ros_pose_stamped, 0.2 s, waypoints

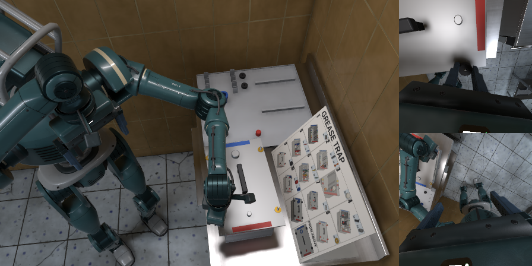R 350 28 562, 0 0 -100, 0 -100 0, 110. L 530 192 167, 0 0 -100, 55 -84 0, 29. Base. Camera 794 -46 1144, -45 34 -83, 69 72 -7
right_pose: {position: {x: 0.3503, y: 0.0282, z: 0.5622}, orientation: {x: -1.000, y: 0.000, z: -0.001, w: 0.001}}
right_gripper: {position: 0.1100}
left_pose: {position: {x: 0.5298, y: 0.1919, z: 0.1665}, orientation: {x: 0.958, y: 0.286, z: 0.001, w: 0.001}}
left_gripper: {position: 0.0289}
base: {forward: 0.0000, left: 0.0000, turn_left: 0.000}

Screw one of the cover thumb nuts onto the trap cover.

right_pose: {position: {x: 0.3510, y: 0.0286, z: 0.5620}, orientation: {x: -1.000, y: 0.000, z: 0.000, w: 0.001}}
left_pose: {position: {x: 0.5293, y: 0.1928, z: 0.1627}, orientation: {x: 0.998, y: 0.058, z: 0.001, w: -0.001}}
left_gripper: {position: 0.0236}
base: {forward: 0.0001, left: 0.0001, turn_left: 0.000}
